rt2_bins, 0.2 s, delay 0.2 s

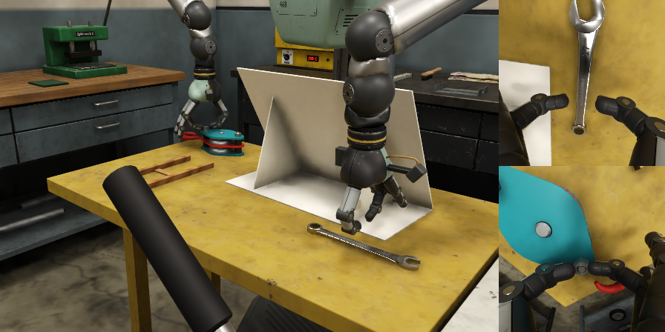R 345 -119 916, 0 1 -100, 98 -18 0, 13, tips 0 -16 128, 23 79 144, 0 14 130, -23 81 144. L 344 565 905, -8 -3 -100, 93 34 -9, 28, tips 0 24 129, 23 -100 131, 0 -22 131, -23 -103 129. Base. Camera 864 1139 1263, -44 -84 -32, -89 46 0

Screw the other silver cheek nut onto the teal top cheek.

0 128 128 128 128 128 81 255 128 128 128 128 128 128 128 128 128 128 128 128 128 128 128 128 128 128 198 128 128 128 128 128 128 128 128 128 128 128 128 128 128 128
